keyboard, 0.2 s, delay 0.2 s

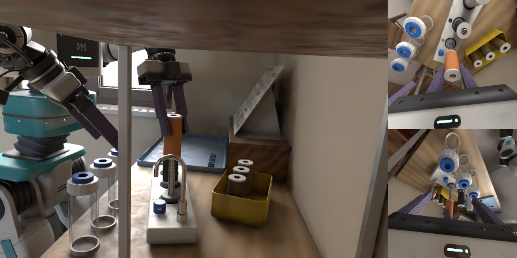R -172 162 592, 50 76 40, -62 0 78, 128. L -38 155 686, 23 93 -28, 78 0 63, 44. Base. Camera 381, 1 21 98, 100 -5 0

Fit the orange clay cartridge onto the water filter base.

L> f18 x5
